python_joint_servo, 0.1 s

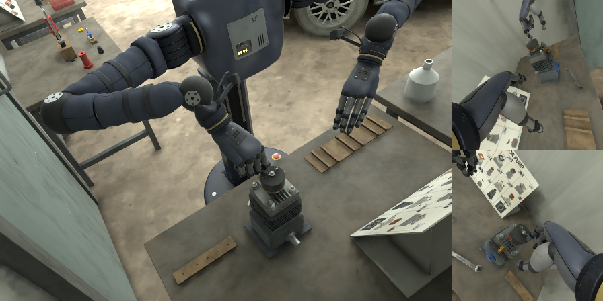R joints 100 74 -92 132 73 -66 42, 452 -234 275, 0 -1 -100, 94 35 0, 34, tips 15 13 125, 15 81 126, 6 44 74, -10 41 66, -21 39 60. L joints 86 57 -87 126 84 -43 9, 441 75 247, 3 -19 -98, -47 87 -18, 96, tips 15 14 122, 21 -109 123, 4 -109 124, -13 -109 121, -28 -107 100. Torso joints 689. Base. Camera 896 -456 894, -63 25 -74, 52 84 -16
right.servo_j([1.738, 1.284, -1.598, 2.303, 1.273, -1.146, 0.739])
right.gripper.move(0.034)
right.move_thumb(0.015, 0.013, 0.125)
right.move_index(0.015, 0.081, 0.126)
right.move_middle(0.006, 0.044, 0.074)
right.move_ring(-0.010, 0.041, 0.066)
right.move_little(-0.021, 0.039, 0.060)
left.servo_j([1.502, 0.993, -1.525, 2.194, 1.468, -0.756, 0.165])
left.gripper.move(0.096)
left.move_thumb(0.015, 0.014, 0.122)
left.move_index(0.021, -0.109, 0.123)
left.move_middle(0.004, -0.109, 0.124)
left.move_ring(-0.013, -0.109, 0.121)
left.move_little(-0.028, -0.107, 0.100)
torso.move(0.689)
base.move(0.000, 0.000, 0.000)

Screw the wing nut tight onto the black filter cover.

right.servo_j([1.756, 1.289, -1.579, 2.304, 1.305, -1.161, 0.724])
right.gripper.move(0.033)
right.move_index(0.017, 0.078, 0.125)
right.move_ring(-0.010, 0.040, 0.066)
right.move_little(-0.021, 0.040, 0.059)
left.servo_j([1.502, 0.995, -1.525, 2.195, 1.468, -0.755, 0.165])
left.move_thumb(0.015, 0.015, 0.122)
left.move_index(0.021, -0.108, 0.123)
left.move_ring(-0.013, -0.110, 0.121)
left.move_little(-0.028, -0.107, 0.099)
